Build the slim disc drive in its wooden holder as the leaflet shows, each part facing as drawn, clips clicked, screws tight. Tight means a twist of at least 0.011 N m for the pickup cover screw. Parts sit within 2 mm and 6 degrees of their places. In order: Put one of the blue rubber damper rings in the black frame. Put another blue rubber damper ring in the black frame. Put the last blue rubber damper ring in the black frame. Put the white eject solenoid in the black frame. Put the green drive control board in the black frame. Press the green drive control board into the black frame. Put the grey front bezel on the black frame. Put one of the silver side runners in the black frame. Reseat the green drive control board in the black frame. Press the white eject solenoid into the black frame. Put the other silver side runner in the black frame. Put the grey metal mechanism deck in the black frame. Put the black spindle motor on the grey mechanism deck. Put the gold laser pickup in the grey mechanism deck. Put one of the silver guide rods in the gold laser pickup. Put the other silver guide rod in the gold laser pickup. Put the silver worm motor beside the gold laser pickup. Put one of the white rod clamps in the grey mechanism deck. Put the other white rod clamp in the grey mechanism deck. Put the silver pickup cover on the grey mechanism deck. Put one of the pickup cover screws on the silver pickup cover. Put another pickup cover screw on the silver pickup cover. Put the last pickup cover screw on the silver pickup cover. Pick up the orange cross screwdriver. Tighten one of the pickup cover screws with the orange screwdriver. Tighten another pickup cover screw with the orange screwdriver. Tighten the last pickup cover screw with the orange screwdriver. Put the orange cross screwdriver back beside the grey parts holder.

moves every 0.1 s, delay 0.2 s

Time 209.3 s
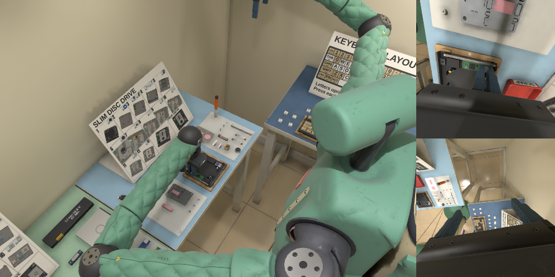C551 R551691577500600500543500590110e660690543 L484791445500600500416500553006e429736331

hold
hold
L501499499
hold
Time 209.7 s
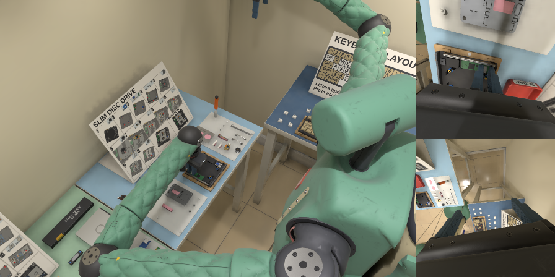C551 R551691577500600500543500590110e660690543 L484791445500600499415500553011e429736331

R501498498
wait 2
L500497499
L501496498501500500503
L502495497
L505494496500500500497
L507495495500500500496
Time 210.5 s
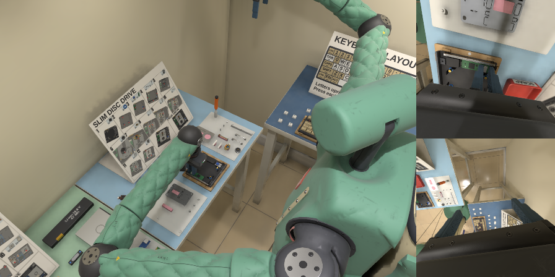C551 R551691577500600500543500590110e660690543 L484790445500600500416500553011e429736331

L509497494500500500497
L509500493
L508501494
L505503495
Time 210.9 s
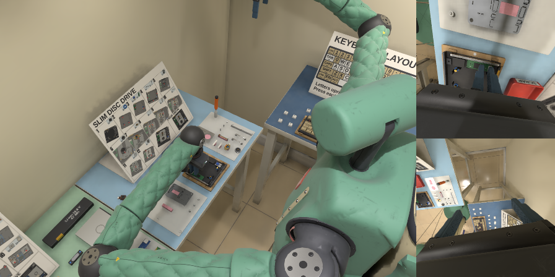C551 R551691577500600500543500590110e660690543 L487789443500600500416500553007e429736331

L503504497
L502504498
L501503499
L500503499
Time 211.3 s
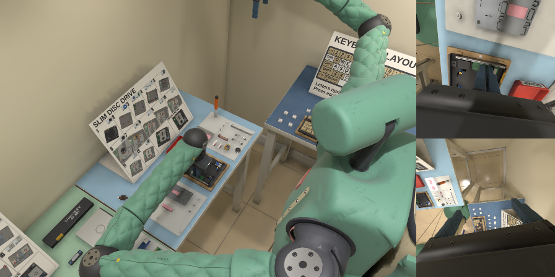C551 R551691577500600500543500590110e660690543 L488791442500600500415500553005e429737331

L500504499
hold
L500505499
hold
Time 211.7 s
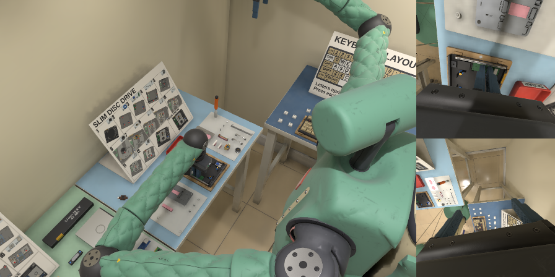C551 R551691577500600500543500590110e660690543 L489791442500600500416500553005e429737331

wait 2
L501503499
L500502499
L500498499
L499494500500500501504
L496493501
L494493503
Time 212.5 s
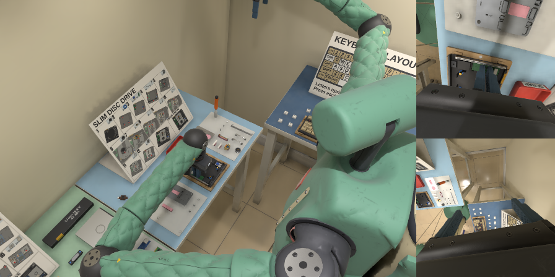C551 R551691577500600500543500590110e660690543 L488791442500600500415501553005e429737331

L492496504
L492498505501500500503
L494501503
L496503502
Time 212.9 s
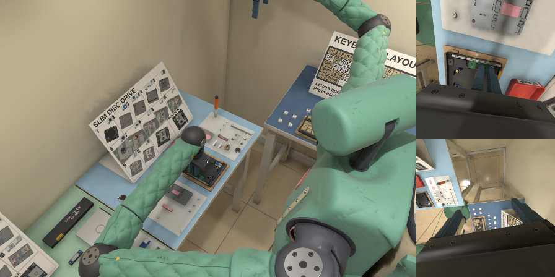C551 R551691577500600500543500590110e660690543 L486789444500600499416500554011e429735331

L498503500
L499502499
hold
hold
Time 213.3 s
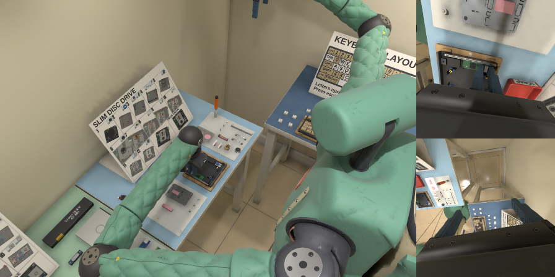C551 R551691577500600500543500590110e660690543 L484791445500600500416500553011e429736331

L501499499500500500497
L500499499
hold
L500499499500500500497
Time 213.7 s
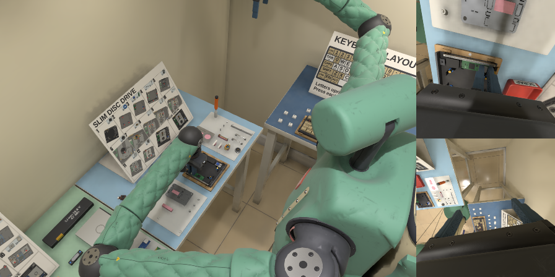C551 R551691577500600500543500590110e660690543 L484791445500600500416500554007e429736331

hold
hold
L500499499500500500508
hold
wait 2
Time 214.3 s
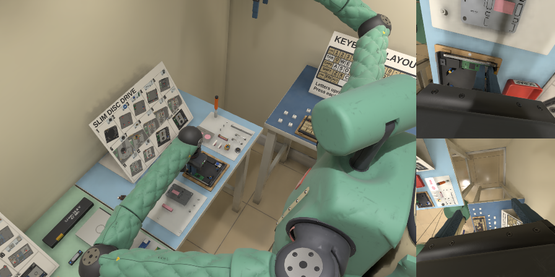C551 R551691577500600500543500590110e660690543 L484791445500600500416500554006e429736331

hold
hold
L500498499
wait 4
L500497499
hold
hold
hold
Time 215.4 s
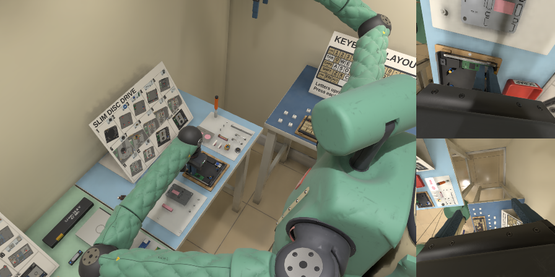C551 R551691577500600500543500590110e660690543 L484790445500600500416500554004e429735331

L501498499
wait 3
L500497499
L500495499
L502493499500502500500
L503492500500505500500
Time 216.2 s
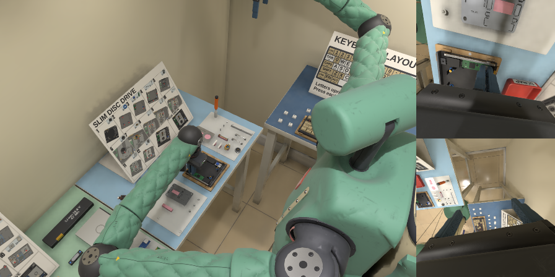C551 R551691577500600500543500590110e660690543 L484790445500600500416500554004e429735331

L506492501500509500500
L508493502500512500500
L510496503500516500500
L511498503500518500500
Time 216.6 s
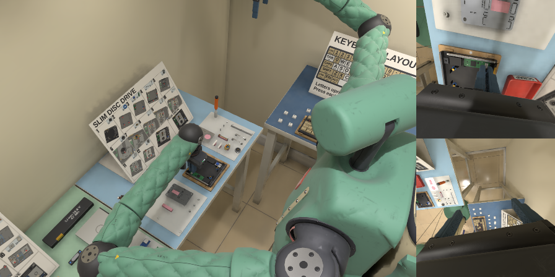C551 R551691577500600500543500590110e660690543 L485787446500600500421500561004e428733334

L512499502500519500500
L512499502501519500500
L512498503501520500500
L512498503500520500500
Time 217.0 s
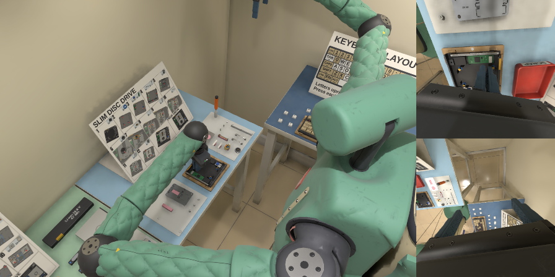C551 R551691577500600500543500590110e660690543 L490787447500600500439500580004e428731337

L512498503500520500500
L511499503500519500497
L512498503500519500500
L512498503500519500500
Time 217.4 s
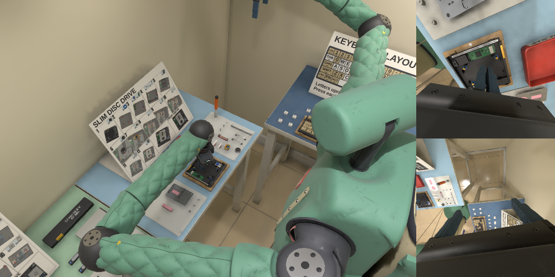C551 R551691577500600500543500590110e660690543 L494787449500600500465500594004e429728342

L512499503500519500500
L512499503500520500500
L512499503500520499500
L512499503500520499500
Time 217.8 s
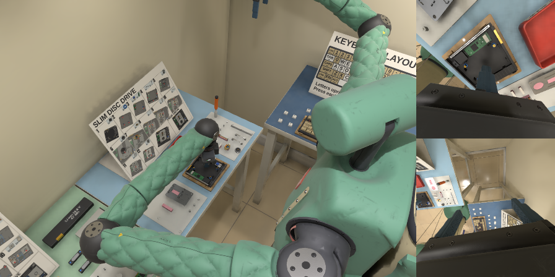C551 R551691577500600500543500590110e660690543 L499787451499600500492500600000e429725347

L511499503500519500500
L511498504500519501500
L512498504500519500500
L512498503500519500500
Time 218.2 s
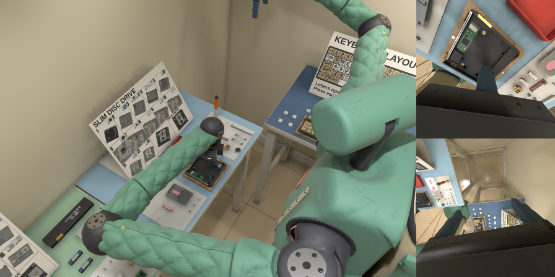C551 R551691577500600500543500590110e660690543 L504787453500600500521500598000e430723352

L511500503500518500500
L509501503501515500500
L506502502501511500500
L503502500500507500500
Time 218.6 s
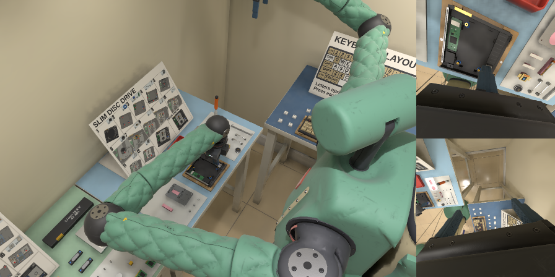C551 R551691577500600500543500590110e660690543 L509787455500600500546500589000e431721356

L502502499
L501501499
hold
hold
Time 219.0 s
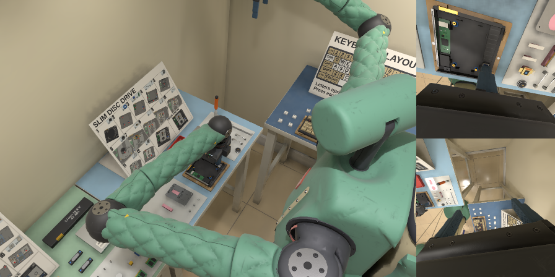C551 R551691577500600500543500590110e660690543 L510788455500600500553500585000e432721357

hold
L501500498
L502502498
L501503499
L500503499
L500503499
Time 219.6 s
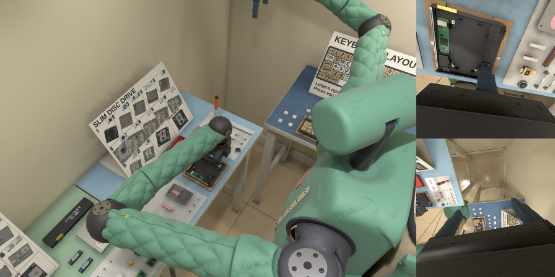C551 R551691577500600500543500590110e660690543 L510789455500600500553500585000e432722357

L501505498
hold
L501506498
hold
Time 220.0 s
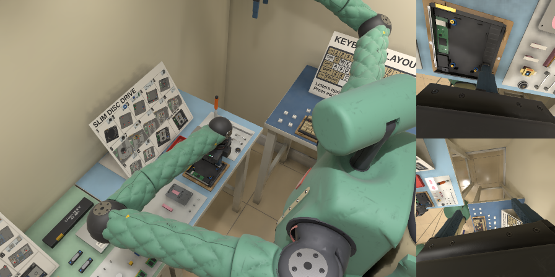C551 R551691577500600500543500590110e660690543 L510790455499600500553500585000e432722357

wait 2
L500505498
L500503498
L501500498500500499500
L502497498499501499514
L504495497498501496507
L507494495497500494509
L508496494496499493500
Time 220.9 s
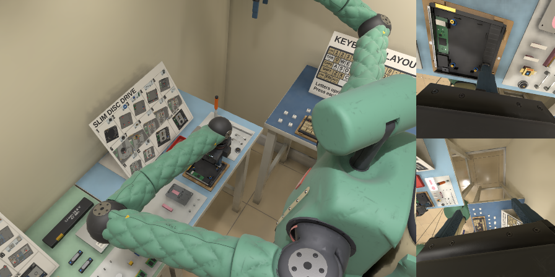C551 R551691577500600500543500590110e660690543 L510789455501600499554500584000e432722357

L508499492495500493500
L505500496496500495500
hold
L501500499
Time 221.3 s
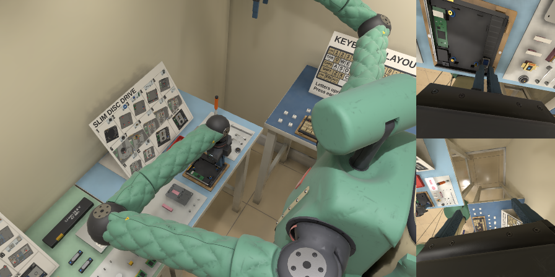C551 R551691577500600500543500590110e660690543 L513789453511599494554500584008e432725356

hold
hold
hold
hold
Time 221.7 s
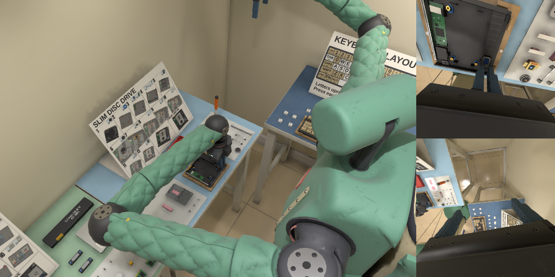C551 R551691577500600500543500590110e660690543 L513789453512599492554500584008e432725356

L500500498
L500502498
L501503499
L501502499
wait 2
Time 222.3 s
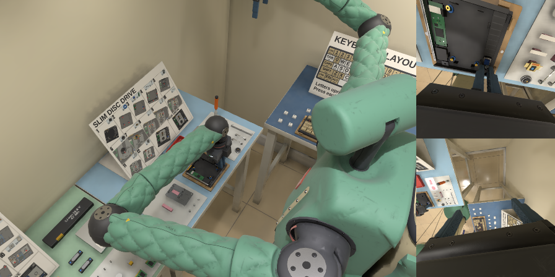C551 R551691577500600500543500590110e660690543 L514790453512599492554500584008e432726356

hold
L500499499500500500497
hold
hold
hold
